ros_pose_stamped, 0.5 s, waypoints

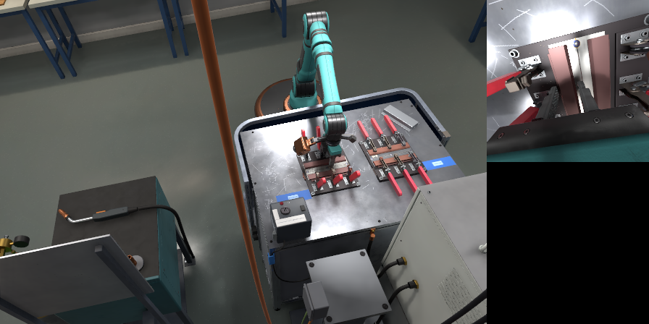R 765 -311 37, 0 0 -100, 97 -26 -1, 38. Base. Camera 1590 -1020 1340, -60 21 -77, 44 90 -9
pose: {position: {x: 0.7653, y: -0.3110, z: 0.0374}, orientation: {x: -0.794, y: -0.608, z: 0.001, w: 0.003}}
gripper: {position: 0.0377}
base: {forward: 0.0000, left: 0.0000, turn_left: 0.000}

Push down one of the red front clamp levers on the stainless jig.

pose: {position: {x: 0.7277, y: -0.3415, z: 0.1266}, orientation: {x: -0.794, y: -0.608, z: 0.000, w: 0.002}}
gripper: {position: 0.0098}
